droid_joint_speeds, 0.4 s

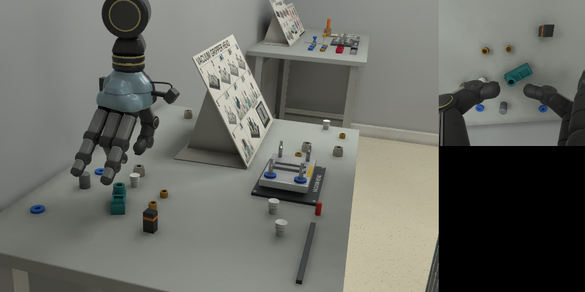R joints -38 74 -2 94 9 13 -61, 572 371 109, -1 0 -100, 1 100 0, 35, tips 0 -30 158, 30 117 164, 0 28 160, -30 122 159. Torso joints 909. Base. Camera 49 1141 488, 37 -86 -35, -91 -41 5

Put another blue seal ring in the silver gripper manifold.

[-0.02, 0.20, -0.04, -0.71, -0.07, 0.51, 0.00, 0.77, 0.000, 0.000, 0.000, 0.000, 0.000, 0.000, 0.000, 0.000, 0.000, 0.000, 0.000, 0.000, 0.000, 0.000, 0.000, 0.000]
